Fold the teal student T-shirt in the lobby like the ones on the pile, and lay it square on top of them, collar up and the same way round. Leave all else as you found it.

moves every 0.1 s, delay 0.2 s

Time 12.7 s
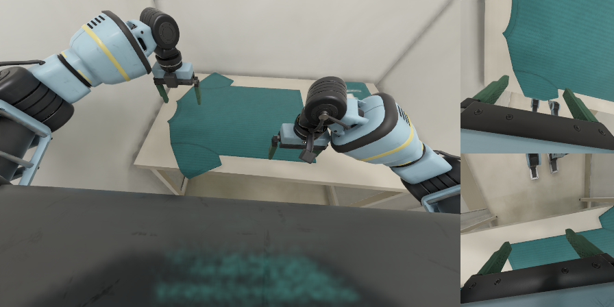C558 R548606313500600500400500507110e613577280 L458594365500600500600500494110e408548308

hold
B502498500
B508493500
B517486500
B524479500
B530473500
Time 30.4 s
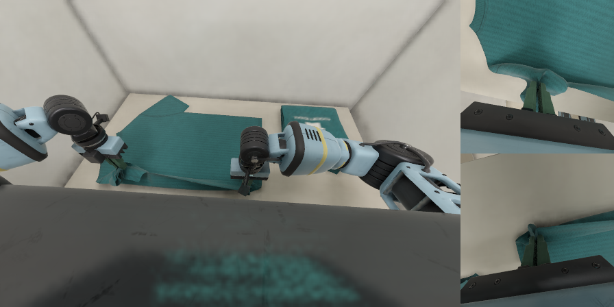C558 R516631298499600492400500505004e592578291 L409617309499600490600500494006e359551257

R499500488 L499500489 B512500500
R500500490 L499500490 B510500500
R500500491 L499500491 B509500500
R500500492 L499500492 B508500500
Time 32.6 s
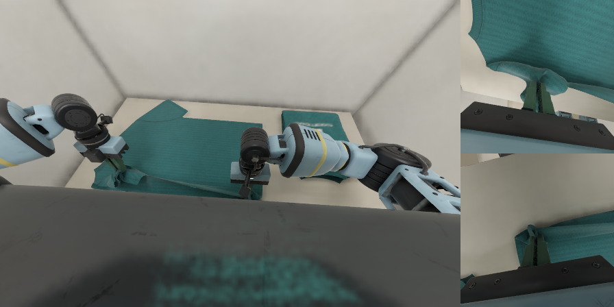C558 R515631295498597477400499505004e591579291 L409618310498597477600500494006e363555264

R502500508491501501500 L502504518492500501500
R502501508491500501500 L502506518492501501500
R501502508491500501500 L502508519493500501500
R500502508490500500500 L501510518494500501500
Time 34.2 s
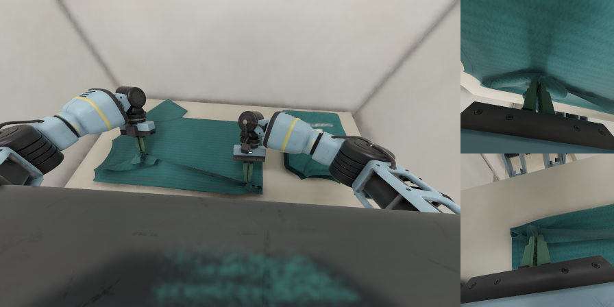C558 R517637307496573431400500506004e575580295 L412635335497583444600500494006e394569295

R500501500
hold
hold
hold
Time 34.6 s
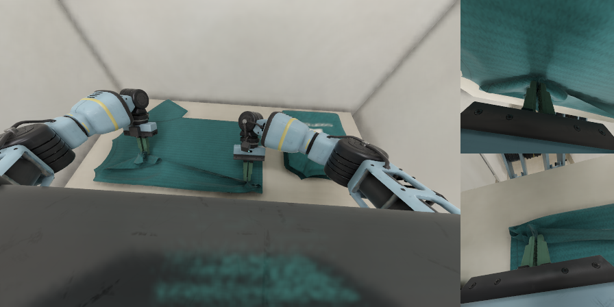C558 R517638307495571429400499506004e574580295 L412638337496582443600500494006e396570296

L500500500499500500500
R501501500499500500514 L500500500499500500510
R503501500499500500513
R505501500500500500525 L500502501500500500520
R507502500
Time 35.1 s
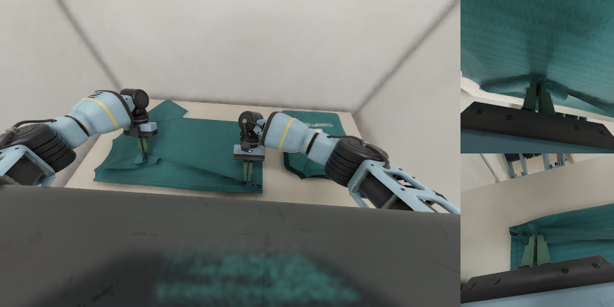C558 R517638307495570429400500506015e574581295 L412638337496582443600500494016e396570296

R507502501500500500525 L501502501500500500519
R507501501
R506500501500500500514e506495502 L500501501500500500514
R505499501e505494502 L500500502
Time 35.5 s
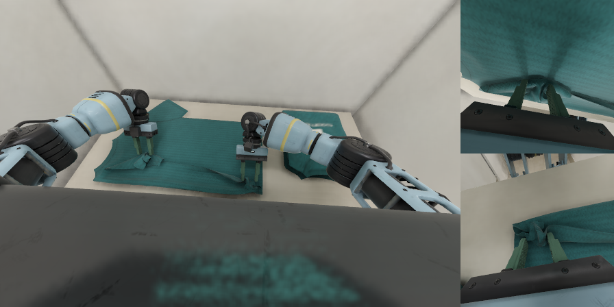C558 R520639308495570429400499506050e576581294 L412638337497582443600500494049e397571297

R504498502 L501499503
R502498502 L501498503
R501498503501500499500 L500497503501500500500
R500495507505500499500 L500494506504500500500
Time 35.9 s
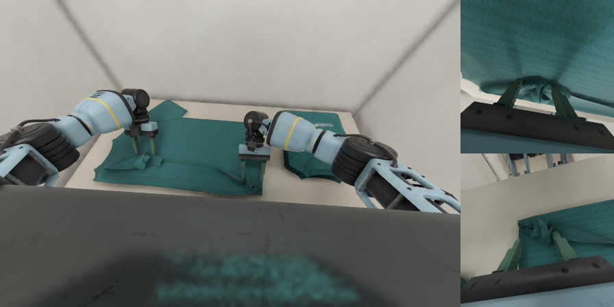C558 R522639308495570429400499506061e578579295 L412638338497582443600500494061e398570298

R500492511508500500500 L500491510507500500500
R501490514511500500500 L500488513509500499500e490488498
R502489516513500499500 L501487516511500499500
R501488519514500499500 L501487517513500499500
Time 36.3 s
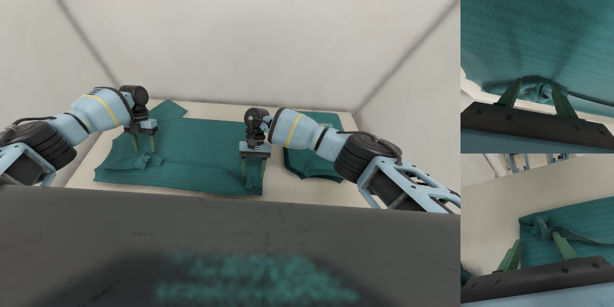C558 R523636312496576435400500506061e580575296 L412635341497586449600500494061e395567297

R501489521515500499500 L502488518514500499500
R501489522516500499500 L502487519514500499500
R501490522516501499500 L503487519514500499500
R502490522516500499500 L503488519514500499500
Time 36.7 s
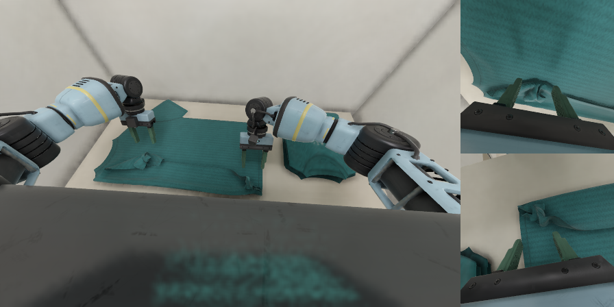C558 R523631321497589454400500506061e584570298 L413629349498594467600500494061e390563295

R502491522515500499500 L503490518513500499500
R501492521514500499500 L503491516512500499500
R501494519513500500500 L502493514511500499500
R501495516511500500500 L502494512510500499500
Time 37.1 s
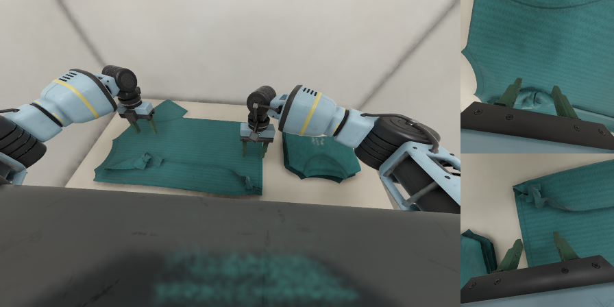C558 R524627330498597476400500506061e587565299 L414624357499599487600500494061e387562293

R501497512508500499500 L503495509508500500500
R500498506
R499499502501500500500
L500500501
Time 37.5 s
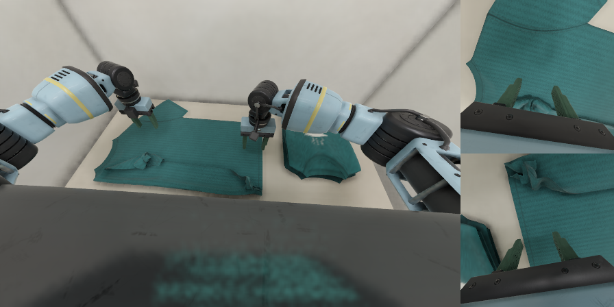C558 R524625337499600490400500506061e588563299 L415622362500600500600500494061e385561291

R500500500
L500500500
hold
hold
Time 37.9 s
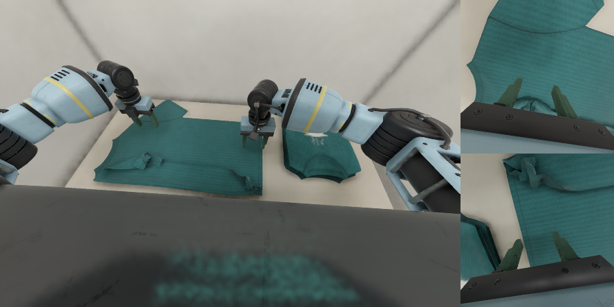C558 R524625337499600491400500506061e588563299 L415622362500600500600500494061e385561292

L499501500
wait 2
R498501493501503500495 L499500492500500500503
R495501486502505500490 L499500484500500500495
R493500481502507500500 L499500480
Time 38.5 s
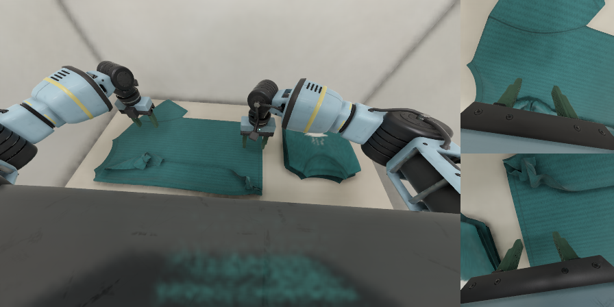C558 R524625336499600491400500507061e588563298 L415622362500600500600500494061e384561290

R493500479502508499493 L498500478500500500488
R492502478502509499500 L498501476e483495484
R491503476502510500492 L498501474500500499496
R491503475503511500500 L498501471
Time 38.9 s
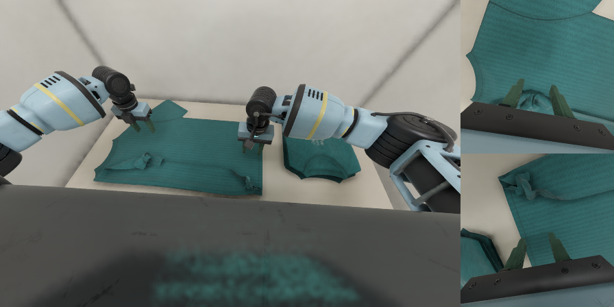C558 R521625328499600495402500518044e591565297 L414622352499600500600501494052e377560284

R491502475503512499493 L498502470499500500495
R492504474502512499500 L498503469
R492505474501513499494 L498504468500500500494
R492505474500514500500 L497506466
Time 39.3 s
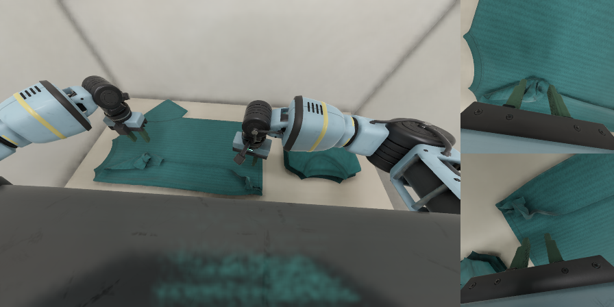C558 R517626317499600499406500535029e591567296 L413623340500600500600500494043e370559275

R491505474500515500495 L497507465500500500494
R492506476500514500500 L498510467
R493507479500514500495 L499513470499500499497
R494509483500513500500 L499514477
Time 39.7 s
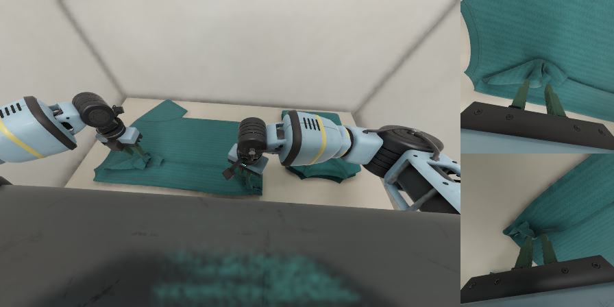C558 R513628305500600500416500554018e590572295 L412625325499600501600501494031e363557265

R495510487500511500500 L500516483
R496513490499506500500 L499518488
R497517493500502500500 L499519492
R498519496 L499519495
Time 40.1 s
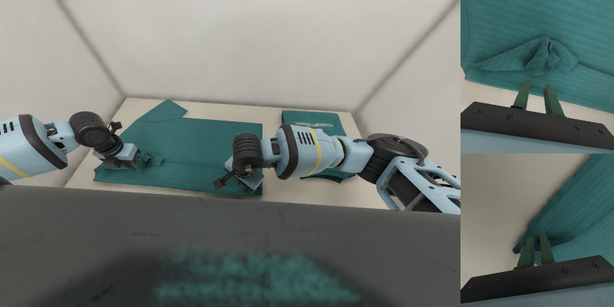C558 R511633298500600500427500568013e588577293 L412632315500600500600500494028e362557260

R498517497 L499518497
R499510499 L500510499
hold
L500500500
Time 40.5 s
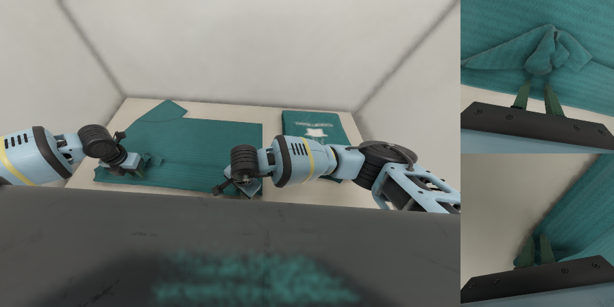C558 R510640296500600500428500569013e587580292 L412640313500600500600500494028e362559260

hold
L500500501
R502501502 L500500504
R504502504 L501500508
R506502506 L501501511
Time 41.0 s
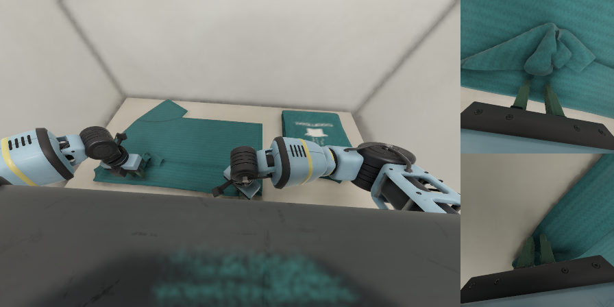C558 R510640297500600500428500569013e587580292 L412640314500600500600500494028e362559260

R507501507 L501501513e505501510
R508501508 L501501514
R509500508 L500501516
R509501509 L501501517
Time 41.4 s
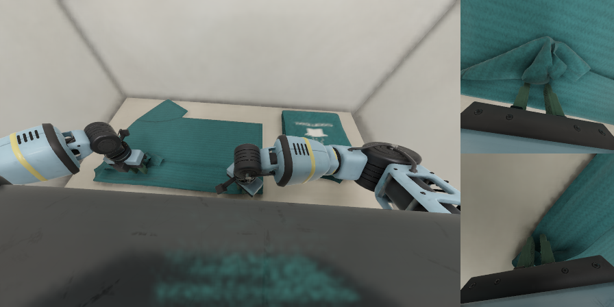C558 R513641300500600500427500569013e590579292 L412641319500600500600500494028e364561264

R509500510 L501500518
R510500510 L501500519
R510501510 L501500519
R510501510 L501500519
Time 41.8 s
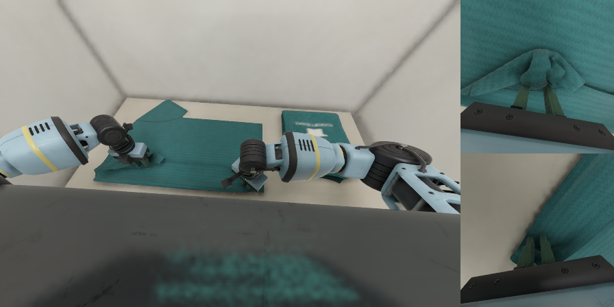C558 R517641304500600500427500569013e593578291 L412641327500600500600500494028e367563269

R510500510 L501500519
R510500510 L501499519
R510500509 L501499519
R509500509 L500500518
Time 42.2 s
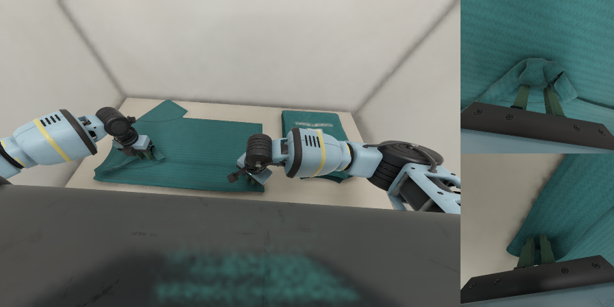C558 R522642308500600500428500569013e596577290 L413641336501600500600499494028e371565274

R509500508 L500500516
R508500508 L501500514
R508500507 L501500513
R507501506 L501500512
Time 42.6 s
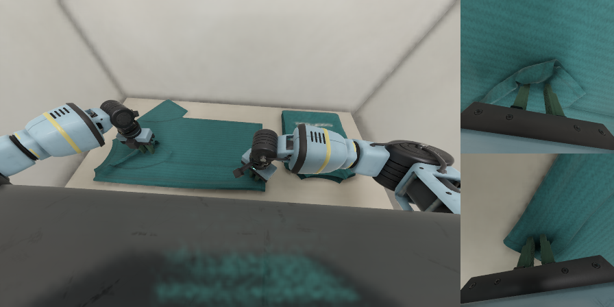C558 R526642312500600500428500569013e599575290 L413641343500600500600500494028e375566279

R505501505 L500500510
L500500505
hold
hold
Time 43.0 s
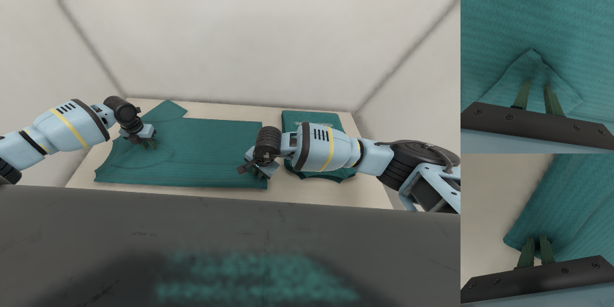C558 R528642314500600500428500569013e600575289 L413641347500600500600500494028e377567281

hold
R500493500 L500495502
R501486501500500500503 L500490505
R501483504500497500500 L500488507501500500500e501493505
R500484507501495500505 L500488509502500500503
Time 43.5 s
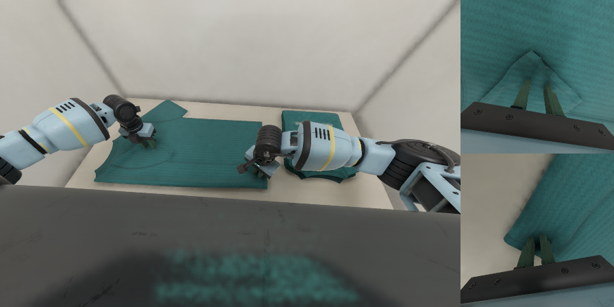C558 R528639314500600500428500569016e600573290 L413639348500600500600500494028e377566282

R499485512502492499500 L501487512503500500500
R499485519503490499505 L502487515505500500503
R500485526504488499500 L503487519506500500500
R500487531504487499506 L504486521506500500503
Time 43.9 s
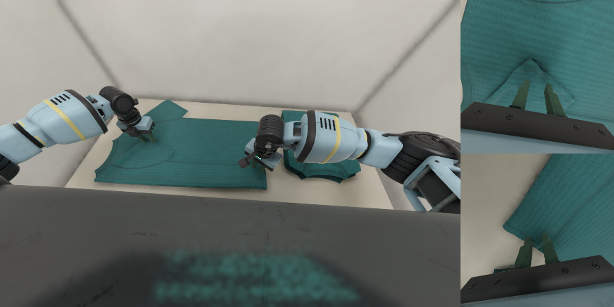C558 R528632320500600503420498560026e600569292 L414633353500600505600500494034e378564283

R499490534504487499500 L505487523506500500500
R499492536504487499504 L505491524506500500503
R498496535504488499500 L505494525507500499500
R499498534505488498500 L505497525508500499500
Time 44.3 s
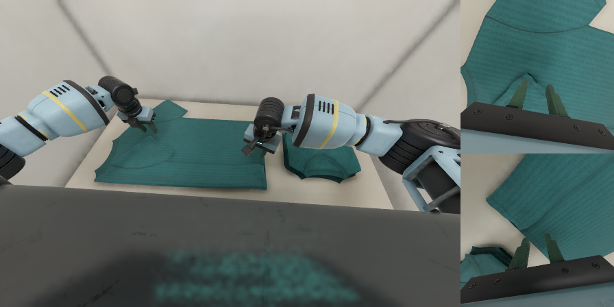C558 R527627334501600509410497543036e596564295 L415628363501599514600500494040e381563287

R499500532506488498500 L504499524509500500500
R500500531505489498505 L504500524509500500504
R500500529505490498500 L503500523509500499500e506500505
R500500527505490498500 L503500522509500499500
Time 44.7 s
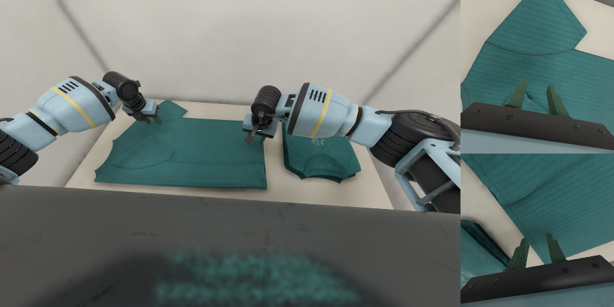C558 R527627349501599516403497526041e590562298 L417627374501596526600500494044e384565290

R500501525505491498500 L502499521508500500500
R500502523504492498503 L503500518507500500500
R500501520503493498500 L503500516507500499500
R500500517503494499500 L502501513505500499505
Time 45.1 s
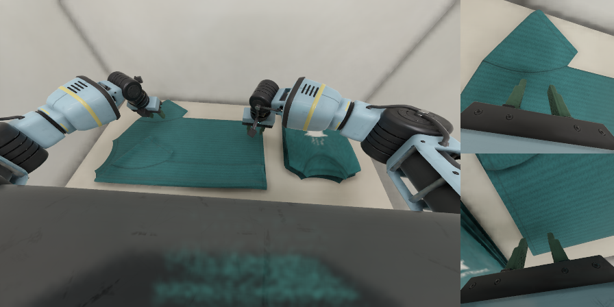C558 R527627360502597523401499512044e585561300 L419627383502593538600500494044e387565292

R499500510 L501500507503500500500
L501499502501500500497
hold
L500500500
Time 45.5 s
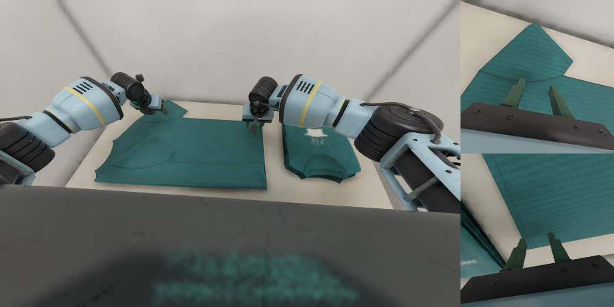C558 R527627365501597525400500506044e583561301 L419627387503591542600500494046e389566293

hold
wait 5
R502501507501500500500 L501501506502500500500
R504502514503500500500 L501503513503500500500
R505504518504500499500 L502505517504500500500
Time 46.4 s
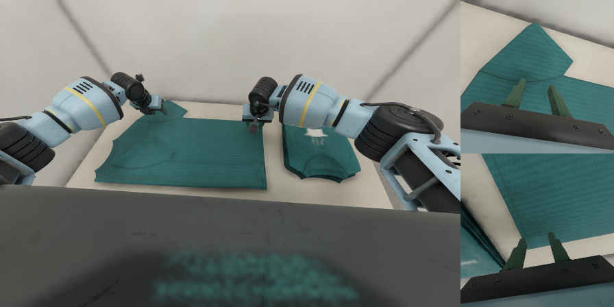C558 R527627365501597525400499506044e583561301 L419627387503591542600500494046e389566293

R506505520504500499500 L502506519505500500500
R506507522505500500500 L501508520505500500500
R506509522506500500500 L501509521506500500500
R506511521505500500500 L502510520506500500500
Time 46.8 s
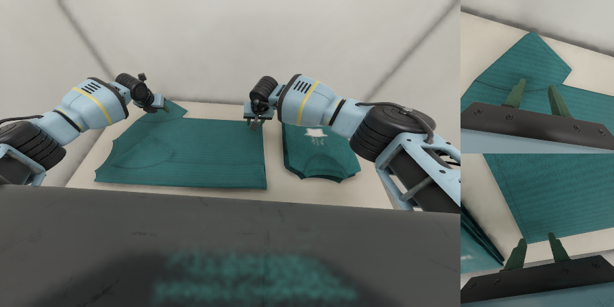C558 R530629374502595531400500506044e579562301 L420630395503588548600500494046e395568297

R506512519505500500500 L501512518505500499500
R504513517505500499500 L501513517505500500500
R504514514505500499500 L501513515504500500500
R503514511504500500500 L501511512503500500500
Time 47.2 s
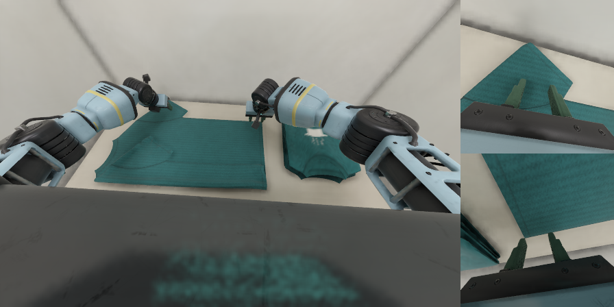C558 R532634382502592538400500506044e574565301 L420635403504584555600500494046e404572300

R503513508503500500500 L500509509503500500500
R500507505 L500505505
R499502501501500500500
hold
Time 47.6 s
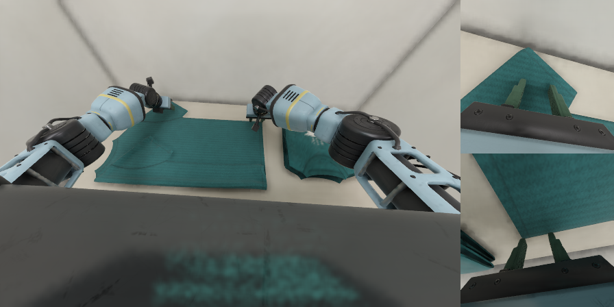C558 R533640387503590543400500506044e570568301 L421639408504581558600500493046e410573302

R501500500 L500500500
hold
R500501500 L500501500
R500503500 L500503500
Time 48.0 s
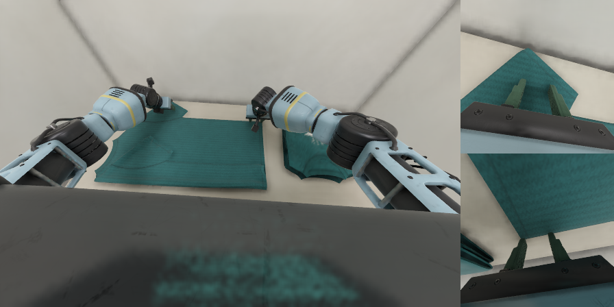C558 R533640387503590543400500506044e570568301 L421639408504581559600500493046e411573302

R500505500 L500505500
R500505499 L501505501
R500504499 L500504501
R500503500500500500497 L500504500
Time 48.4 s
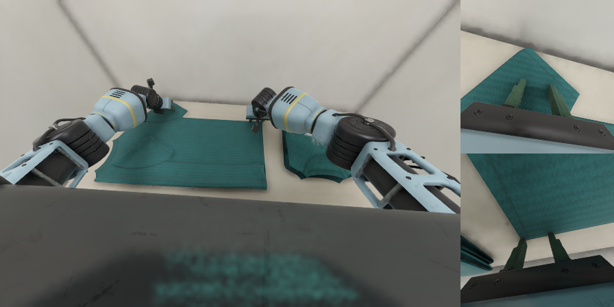C558 R533642387503590543400500506044e570569300 L421641408504581559600500493046e412574303

R500504500500500500496 L500504500
R500504500500500500509 L500504500
L500505500
hold
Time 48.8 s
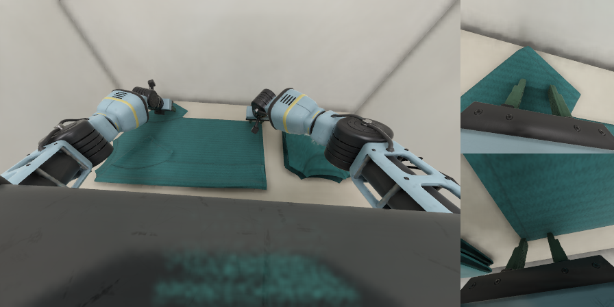C558 R533642387503590544400500506040e569569301 L421642409504581559600500494046e414574303

hold
hold
L500504500
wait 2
R500504500499500500493 L500504500499500500493
R499504500
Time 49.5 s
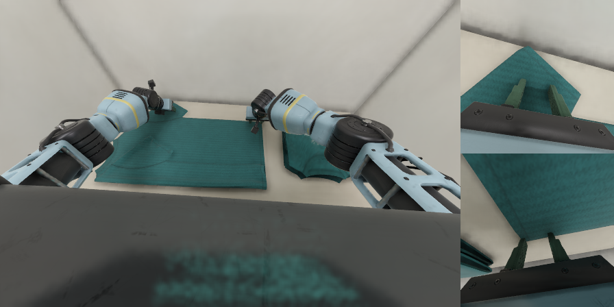C558 R533642387503590544400500506043e569569301 L421642409504581559600500494046e414574303

R498503500499500501495 L500503500499499500490
R497503500 L500503499499499500494
R497503500499500500494 L499504500499500500490
R497503500
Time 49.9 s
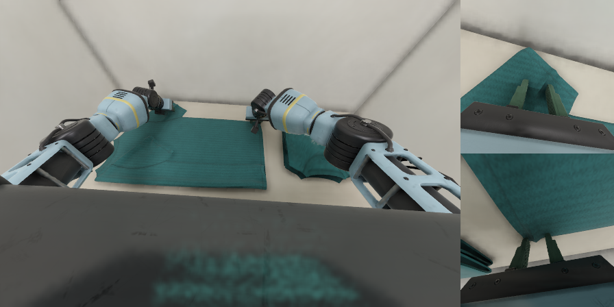C558 R533642387502590543400500506032e569569301 L421642409504581559600500494033e413574303

R497503500500500500494 L500504499499500501496
R497503500
R498504500500500500495 L499504500499500500493
R498504500
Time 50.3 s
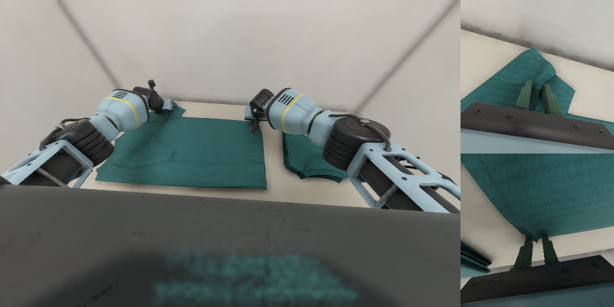C558 R532642387503590543400500506020e568569301 L421642409503581559600500494023e414574303

R498504500499500501494 L499504499499500500494
R497504501
R497504500499500500497 L499504500500500500496
R497504500
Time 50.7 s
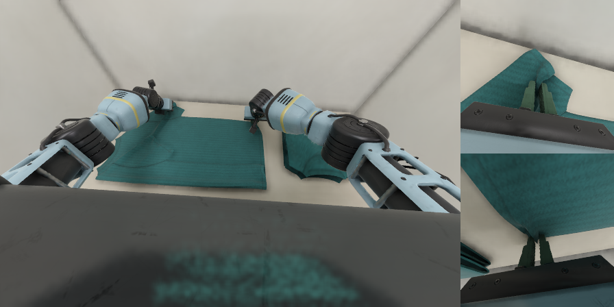C558 R531642387502590543400499506010e567569301 L421642409504581558600500494011e414574303

R497504500
R497503500
R497504500
hold
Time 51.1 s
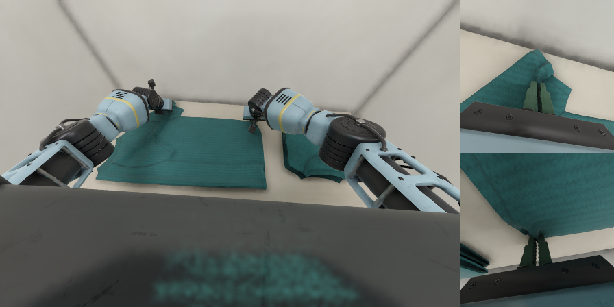C558 R530642388503590543400500506006e566569301 L421642409504581559600500494005e414574303

L499505499
hold
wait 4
R499501499500500500500 L499500498
R499498498501500500500 L499495497
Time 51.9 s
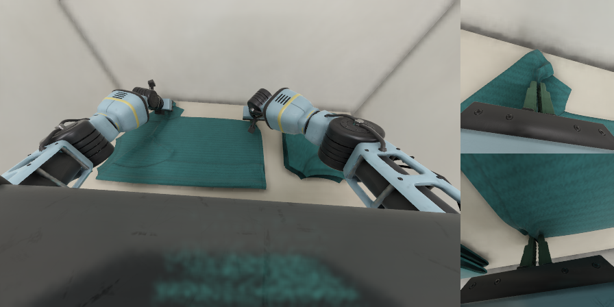C558 R530642388503590543400500506006e566569301 L421642409504581559600500494005e414575303

R499494497502500500500 L499489495499500501495
R500492496 L499485494
R501492496502499500500 L499485492
R500492495502499500500 L500486491
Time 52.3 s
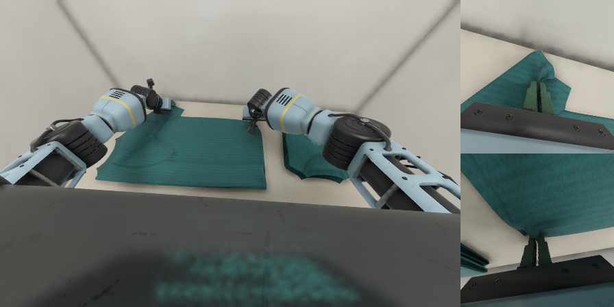C558 R530640386503589545400500506006e570568301 L421638407503581558600500494003e407573301

R500492494502500500500 L500486489
R499492493502500500500 L499485487
R499493491503500500500 L499485484
R500494489503500500500 L499485483
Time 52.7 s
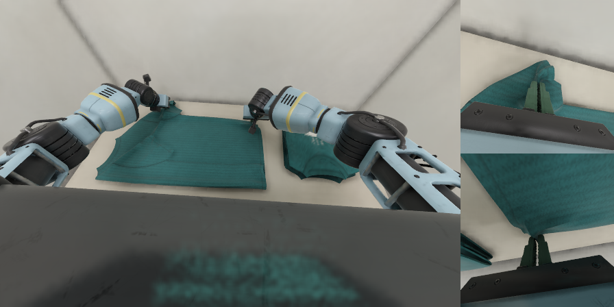C558 R530637384503588548400500506006e576566301 L421631402503581558600501494003e398571297

R500495488502500500500 L499487482501500500500
R499495489502500500500 L499489481
R499496488503500500500 L499491480501500499500
R500496488503500500500 L499492480501500499500e481494486
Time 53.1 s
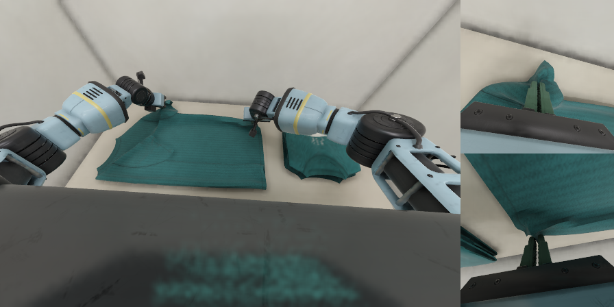C558 R529633379503586552400500506006e582565300 L420625395503581559600501494003e388569291

R500497489503500500500 L499493480501500500500
R499497489503500500500 L499494481501500500500
R499498489502500500500 L499496482501500500500
R499498490502500500500 L498496483502500500500
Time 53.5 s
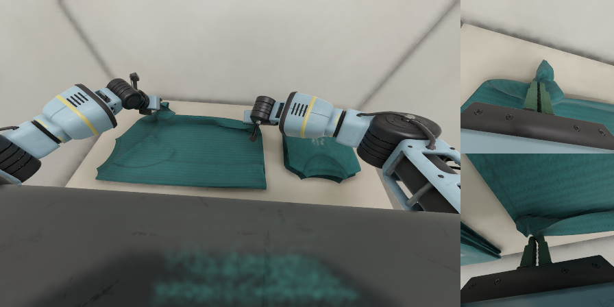C558 R529632374503583556400499506006e587564299 L420621386503579561600500494003e380567285

R499499491502500499500 L499496483
R500500491 L499497484501500500500
R500499493501500500500 L499498487
R500500494502500500500 L500499489
